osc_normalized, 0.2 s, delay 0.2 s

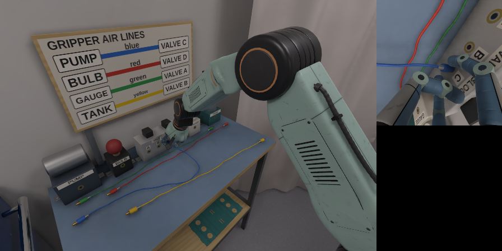R 585 -181 51, 44 -9 -90, 88 -19 45, 36, tips 0 28 102, 22 12 147, -22 12 147. Base. Camera 142 269 564, 51 -66 -55, -80 -60 -3

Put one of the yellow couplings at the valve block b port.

[-0.060, 0.080, 0.113, 0.000, 0.000, 0.014, 0.49, 0.000, 0.000, 0.000, 0.000, 0.000, 0.000, 0.000, 0.000, 0.000, 0.000, 0.000, 0.000]
